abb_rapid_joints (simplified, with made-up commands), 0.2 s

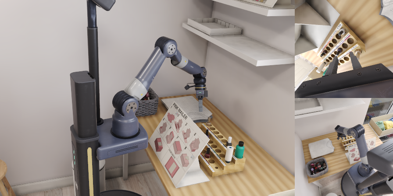R joints -8 46 74 -22 70 56, 554 -12 201, -8 -37 -93, 60 72 -34, 38. Torso joints 534. Base. Camera -482 -1271 1034, 42 80 -44, 89 -45 4
MoveAbsJ [-7.8,46.1,74.1,-22.3,69.5,55.7], v10, fine, tool0;
g_MoveTo 38.1;
Set_torso [534.3];
Set_base [0.0,0.0,0.0];

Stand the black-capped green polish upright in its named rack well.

MoveAbsJ [-10.0,45.7,73.7,-21.7,69.6,48.4], v150, fine, tool0;
Set_base [0.1,0.0,0.0];
